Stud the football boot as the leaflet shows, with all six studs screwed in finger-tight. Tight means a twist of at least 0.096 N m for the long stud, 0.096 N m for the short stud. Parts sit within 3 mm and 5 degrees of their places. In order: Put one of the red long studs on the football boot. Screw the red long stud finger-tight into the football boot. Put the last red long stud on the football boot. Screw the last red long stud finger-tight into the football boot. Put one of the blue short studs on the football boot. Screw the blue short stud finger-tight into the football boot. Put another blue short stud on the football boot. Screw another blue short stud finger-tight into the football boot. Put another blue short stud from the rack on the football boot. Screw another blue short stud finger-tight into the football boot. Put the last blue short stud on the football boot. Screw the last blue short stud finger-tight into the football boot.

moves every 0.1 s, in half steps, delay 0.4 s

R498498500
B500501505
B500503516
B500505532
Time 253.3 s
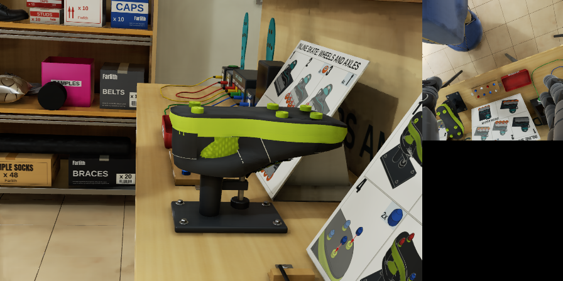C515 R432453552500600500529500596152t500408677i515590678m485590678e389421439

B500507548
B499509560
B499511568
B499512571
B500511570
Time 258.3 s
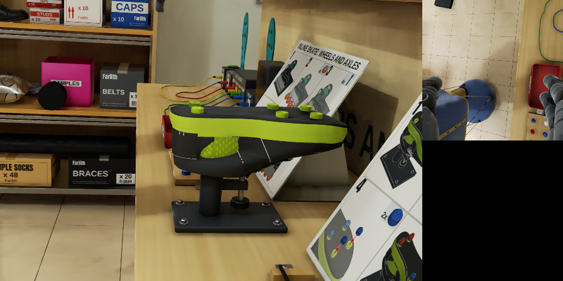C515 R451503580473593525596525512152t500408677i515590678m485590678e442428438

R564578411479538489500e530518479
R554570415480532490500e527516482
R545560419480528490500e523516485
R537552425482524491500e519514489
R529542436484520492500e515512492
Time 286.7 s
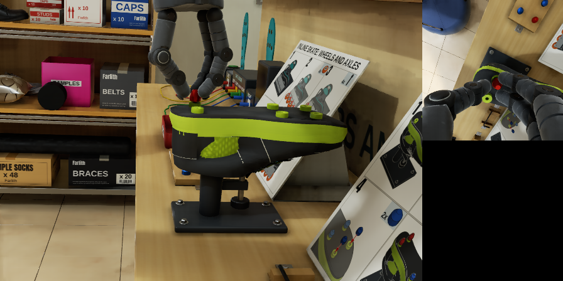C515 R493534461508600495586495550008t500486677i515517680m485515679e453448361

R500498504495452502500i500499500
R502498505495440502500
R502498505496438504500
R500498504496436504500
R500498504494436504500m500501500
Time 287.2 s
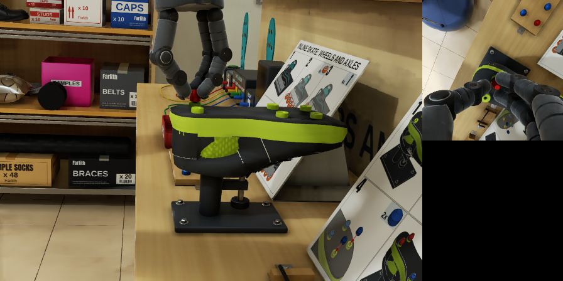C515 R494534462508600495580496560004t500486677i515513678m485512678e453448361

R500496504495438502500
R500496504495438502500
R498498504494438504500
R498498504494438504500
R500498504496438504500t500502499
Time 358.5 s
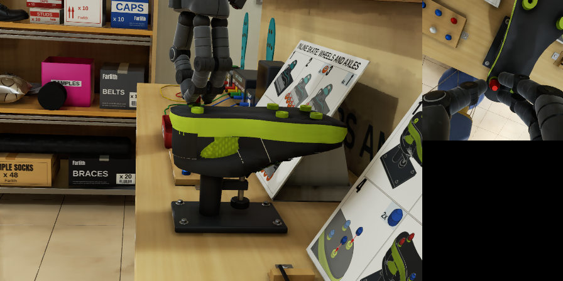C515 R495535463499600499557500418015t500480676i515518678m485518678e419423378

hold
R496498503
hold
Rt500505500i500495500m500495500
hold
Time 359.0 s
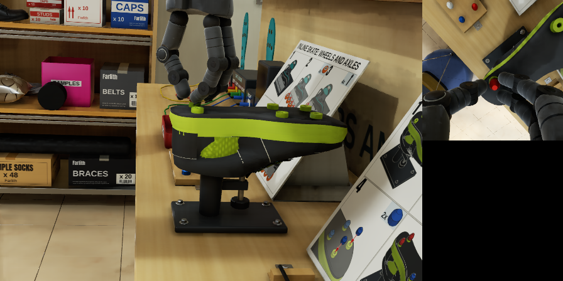C515 R495535463500600500582500442015t500480676i515518678m485518678e426427372

Rt500505500i500495500m500495500
Rt500505500i500501500m500495500
Rt500505500m500495500
Rt500499500m500495500
R499498502500502500500t500502499i500497499m500499499e510506494
R499498502500514500500t500505498i500494499m500498499e528518485
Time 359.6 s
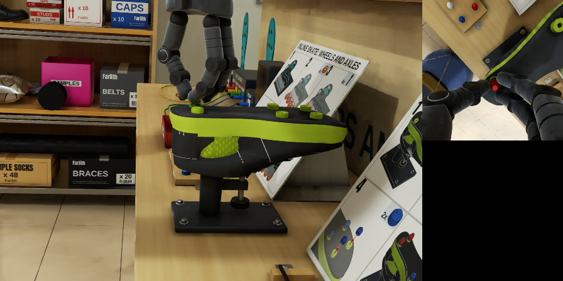C515 R495535463500600500581500442008t500485677i515515679m485514678e426427372

R498498504500532500500t500508497i500493498m500496498e546532474
R500500504500550500500m500495498e550534476
R501500503498568499500t500508497i500494498m500495498
R501498503498586499500t500509496
R501500503498598499500i500494498
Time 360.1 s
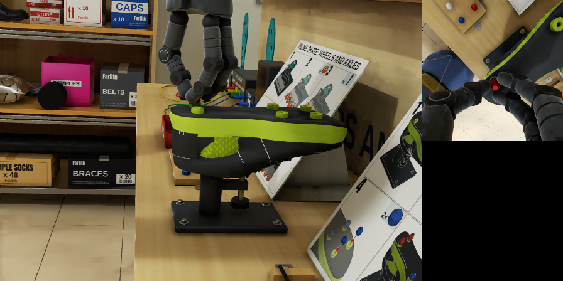C515 R495535463500600500579500439004t500486677i515515678m485510678e428429371

R502500501500602500500t500509496i500493497e525518490
R502500501500602500500
R501500498498604499500
R501500498498604499500e521516493
R499500497498602499500
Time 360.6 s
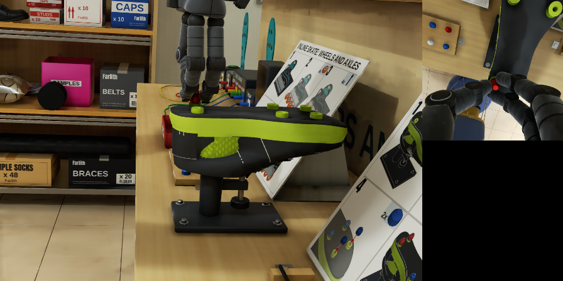C515 R495535463500600500525500403000t500487676i515514678m485507676e437435367

R497500496498600499500e518514491
R497500496500600500500
R497500496500598500500e518516491
R496500496499598502500
R495500497497598501500e515514496
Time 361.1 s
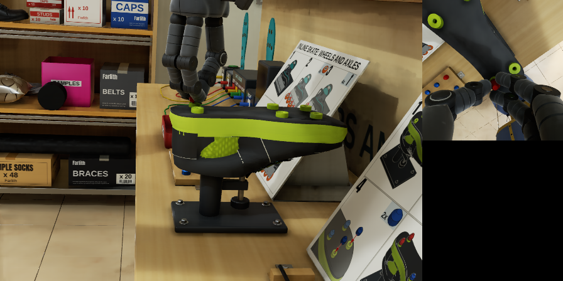C515 R496535463500600500437500422000t500487676i515513678m485506676e443439364

R495500497497598501500
R492500498497598501500e516514495
R492500498500598500500
R492500498500598500500e515514492
R492500498499598502500
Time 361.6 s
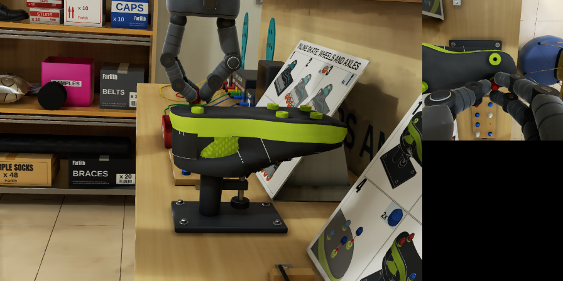C515 R496535462500600500400500501000t500487676i515511677m485506676e447443362

R490500502497596501500e496494503
R490500502497592501500e485486504
R489500504498592499500e494496499
R492500503500594500500
R492500503500592500500e503506495
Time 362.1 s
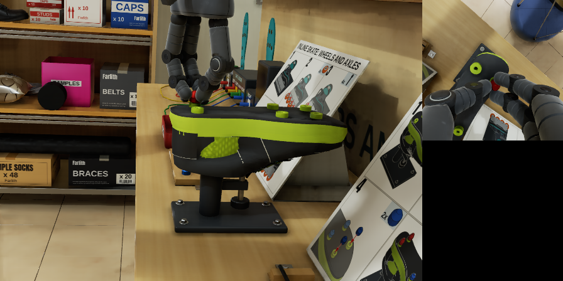C515 R496535461500600500438500579000t500487676i515511677m485506676e450446361

R491500504500584500500e475480505
R493498505500568500500e472478506
R494498504500550500500
R496500504500534500500
hold
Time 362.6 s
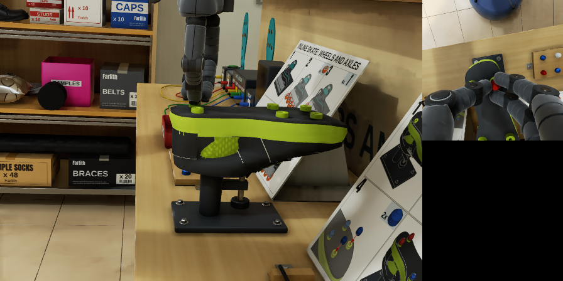C515 R495535461500600500519500598000t500488676i515511677m485506676e449445361

hold
hold
R497498501500500500500
hold
hold
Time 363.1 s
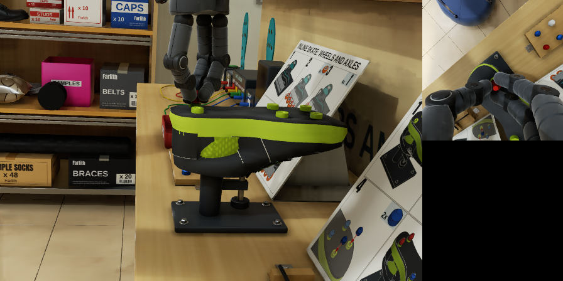C515 R495535461500600499557501582000t500488676i515511677m485506676e446443362

R498498504
R497498501
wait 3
Ri500496499m500497499
Rt500504498i500498499m500500499
Rt500497500i500502501m500506501
Rt500492501i500506501m500510501
Rt500492501i500506501m500511502
Rt500494501i500507501m500511502
Ri500505501
Ri500502501m500501501
Ri500499500m500499500
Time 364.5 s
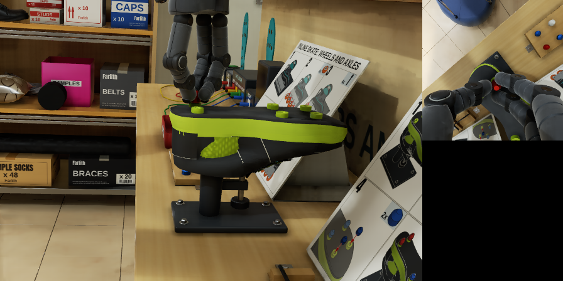C515 R495535461500600499557501582003t500486676i515513677m485510676e446443362

R498498504500488500500e490492502
R497500505500472500500
R497498505500454500500e487490504
R498500504500438500500m500499500
R499498502500422500500e487492503
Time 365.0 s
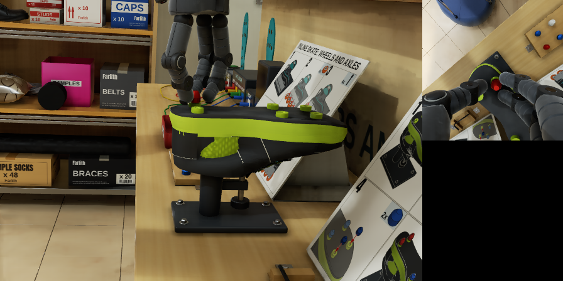C515 R495535461500600499557501582017t500480677i515519679m485519679e446443362

R499498502500410500500
R501496503502404501500e484488505
R501498503502402501500
R499498502500402500500e483486507
R499498502500402500500
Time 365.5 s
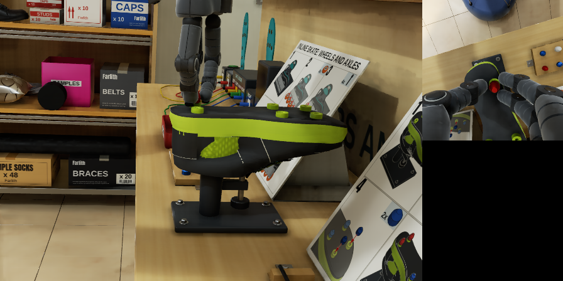C515 R495536461500600499514501599016t500480677i515518678m485518678e442440363

R500496504500404500500e481484511
R500496504500404500500
R498496504500402500500e479484510
R498496504500400500500
R498498504500400500500e477486511
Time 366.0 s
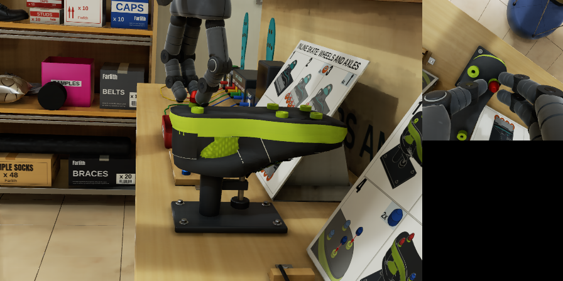C515 R495536461499600500432500573015t500480677i515518678m485518678e438436366

R498498504503398499500
R496496503502398501500e475486510
R496498503500398500500
R496498504500398500500e477482515
R496498504500398500500
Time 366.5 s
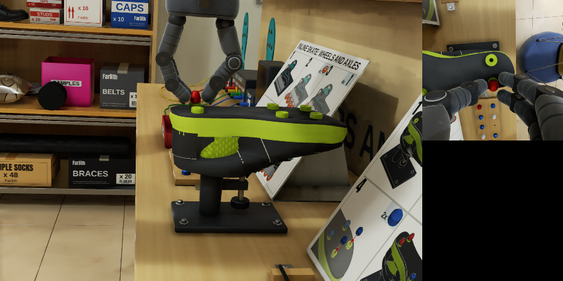C515 R496535462499600499400499491015t500480677i515518678m485518678e432431370

R496496503503398499500e474484512
R496498503503398499500
R495498502500398500500
R495498502500398500500e473486518
R495496502500398500500
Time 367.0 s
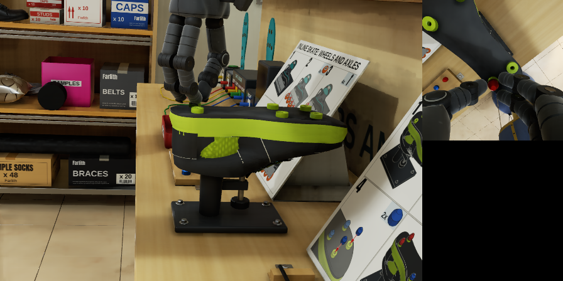C515 R496536462499600499448499414015t500480677i515518678m485518678e426427374

R496496500500406500500e489496504
R496498500500418500500e522514478
R498500499502434501500e541526462
R498498499502452501500e541526467
R497496501500472500500e528518480
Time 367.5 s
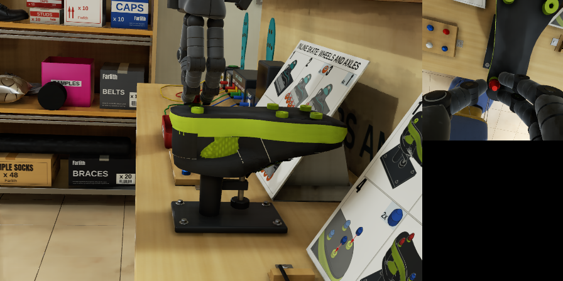C515 R495535463500600499538499408015t500480677i515518678m485518678e418423379

R496496503498488499500
hold
hold
hold
Rt500506500i500495500m500494500
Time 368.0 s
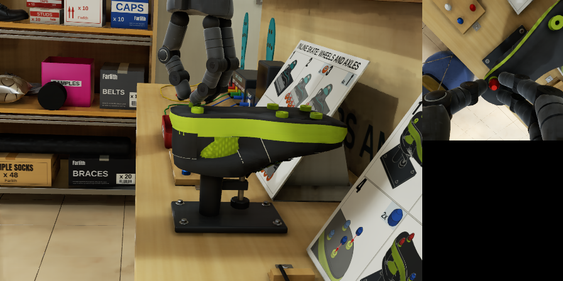C515 R495535462500600500580500440015t500480677i515518678m485518678e424427373

hold
Rt500506500i500495500m500494500
Rt500501500i500499500m500494500
R498498504500508500500m500494499e516510490
R498500504500520500500t500504498i500497499m500498499e533522478
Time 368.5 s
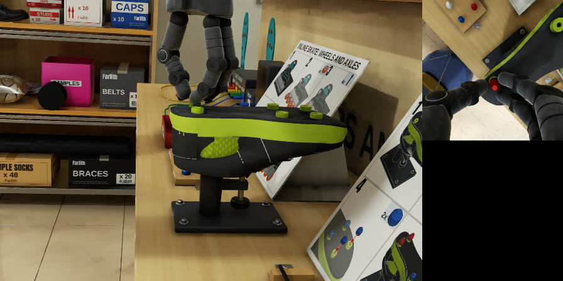C515 R495535463500600499581500442011t500483677i515516678m485516678e425427373

R498500504500536500500t500508497i500494498m500498498e551534470
R498498504500554500500t500510496i500492497m500496498
R499498502500574500500t500510496i500492497m500495498
R499498502498590499500m500496498
R501498503498600499500m500498499
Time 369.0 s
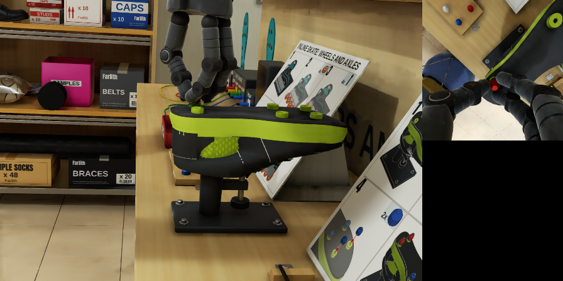C515 R495535463500600500575500434005t500485677i515514678m485510678e428429371

R502498501500602500500m500500499e525518490
R500498500500602500500m500501500
R500498500498604499500
R501498498498602499500e521516493
R499498497498602499500
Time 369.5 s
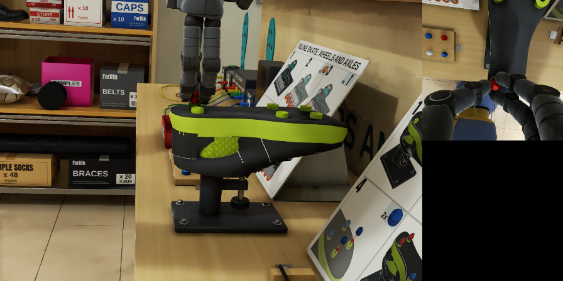C515 R495535463500600500509500400001t500486677i515513678m485507676e437435367

R499500497500600500500e518516491
R497500496500598500500
R497498496497598501500m500500501
R496500498497598501500t500510496e518514496
R495500497498598499500i500495498
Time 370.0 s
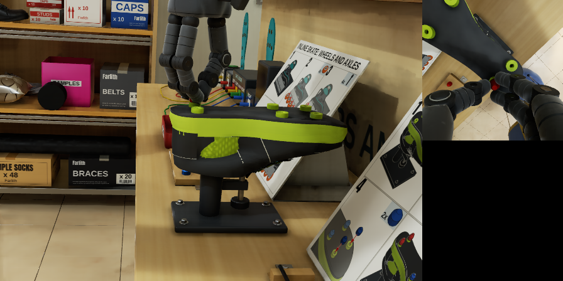C515 R496535463500600500426500433001t500486677i515513678m485507676e442439364

R493500496498598499500e515514492
R494500499499598502500m500498499
R494500499499598502500e517514493
R492500498500598500500
R491500500498598499500e513512493
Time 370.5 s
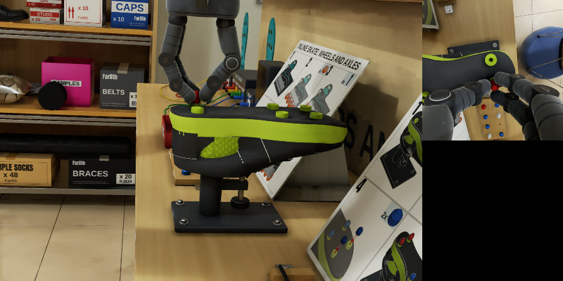C515 R496535462500600500401500516001t500486677i515511677m485507677e446443362

R491500500497594501500
R492500503499592502500e492494503
R492500503500592500500e484490501
R491500504498594499500
R494500504500590500500e493494501
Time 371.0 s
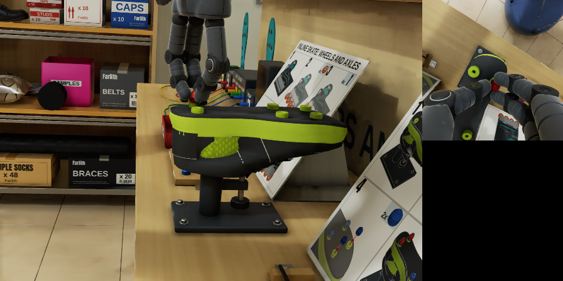C515 R496535461500600500451500587000t500487677i515511677m485507677e450446360

R494500504500580500500e469476505
R494498504500562500500e476480504
R496498504500544500500
R496498504500526500500
R496498504500512500500
